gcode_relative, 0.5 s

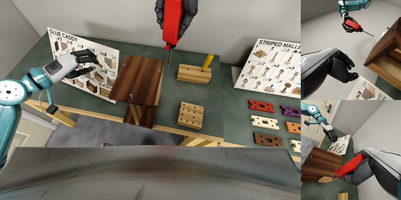R 413 -57 1275, -1 -1 -100, 63 77 -1, 35, tips 16 22 124, 23 71 125, 5 73 125. L 423 207 1125, 63 -42 -65, -32 62 -72, 21, tips 15 -29 124, 21 -64 126, 4 -65 125. Base. Head 0 62. Camera 95 0 1478, 47 0 -88, 0 -100 0

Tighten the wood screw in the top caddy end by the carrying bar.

T1 G91 G1 X-53.4 Y48.5 Z13.0 A0.4 B-0.4 C5.2 S20.3
T2 G91 G1 X0.0 Y0.0 Z0.0 A0.0 B0.0 C0.0 S21.2
